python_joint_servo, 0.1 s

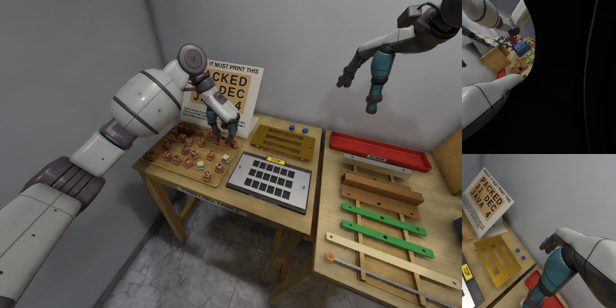R joints 88 65 -28 119 -115 95 -142, 684 -369 257, 0 0 -100, 100 0 0, 119, tips 21 -14 152, 30 130 154, 6 130 155. L joints 94 22 -48 86 93 -100 -63, 720 -3 81, 0 0 -100, 51 86 0, 5, tips 21 -40 153, 24 -75 155, 9 -55 79. Torso joints 340. Base. Head -3 46. Camera 243 -4 491, 70 -3 -72, -5 -100 0
right.servo_j([1.535, 1.127, -0.489, 2.077, -2.010, 1.650, -2.478])
right.gripper.move(0.119)
right.move_thumb(0.021, -0.014, 0.152)
right.move_index(0.030, 0.130, 0.154)
right.move_middle(0.006, 0.130, 0.155)
left.servo_j([1.632, 0.382, -0.840, 1.508, 1.631, -1.745, -1.100])
left.gripper.move(0.005)
left.move_thumb(0.021, -0.040, 0.153)
left.move_index(0.024, -0.075, 0.155)
left.move_middle(0.009, -0.055, 0.079)
torso.move(0.340)
base.move(0.000, 0.000, 0.000)
head.move(-0.050, 0.800)

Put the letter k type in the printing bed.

right.move_thumb(0.021, -0.013, 0.152)
left.servo_j([1.614, 0.394, -0.825, 1.569, 1.594, -1.684, -0.947])
left.gripper.move(0.000)
left.move_thumb(0.023, -0.050, 0.150)
left.move_index(0.026, -0.065, 0.151)
